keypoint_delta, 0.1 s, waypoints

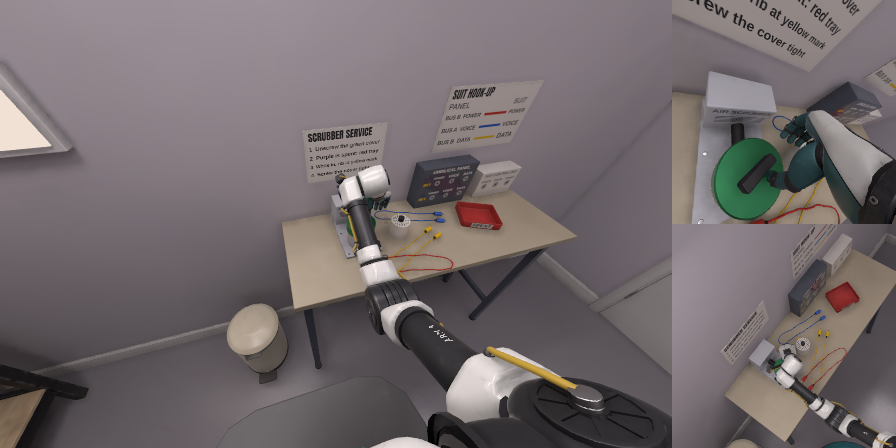R 124 525 604, 0 100 -1, 36 1 93, 55, tips 15 12 125, 21 82 125, 4 82 125, -13 83 122, -28 85 109. Base. Camera 658, 0 69 72, 100 0 0

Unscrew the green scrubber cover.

R502500508498499496502500504t500499500i500501500m500500500r500500500l500500500 B500500500
